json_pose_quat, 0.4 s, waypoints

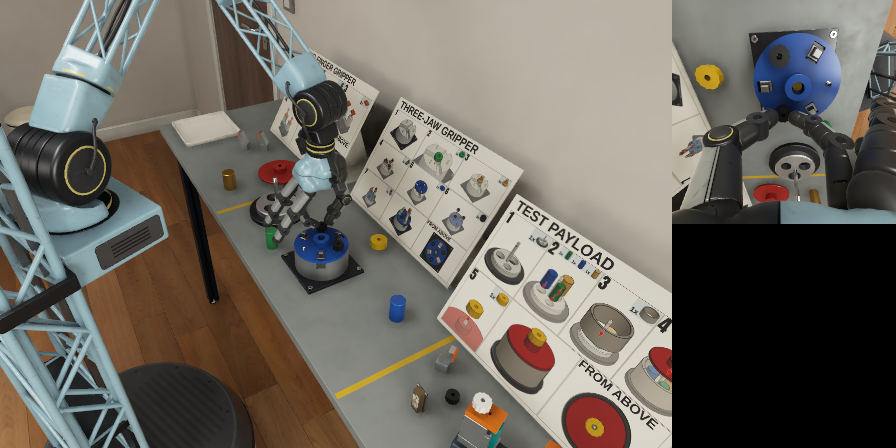R 451 -299 103, 0 1 -100, -89 46 0, 12, tips 0 -20 175, 30 114 165, 0 16 177, -30 116 164. Camera -240 -891 784, 62 49 -61, 63 -78 0
{"arm": {"position": [0.451, -0.299, 0.103], "rotation": [0.002, -0.521, 0.854, 0.003], "gripper": 0.012, "thumb": [0.000, -0.020, 0.175], "index": [0.030, 0.114, 0.165], "middle": [0.000, 0.016, 0.177], "ring": [-0.030, 0.116, 0.164]}}

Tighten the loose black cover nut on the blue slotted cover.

{"arm": {"position": [0.450, -0.300, 0.105], "rotation": [-0.003, -0.528, 0.849, 0.002], "gripper": 0.009, "thumb": [0.000, -0.019, 0.175], "index": [0.030, 0.114, 0.166], "middle": [0.000, 0.015, 0.177], "ring": [-0.030, 0.115, 0.164]}}
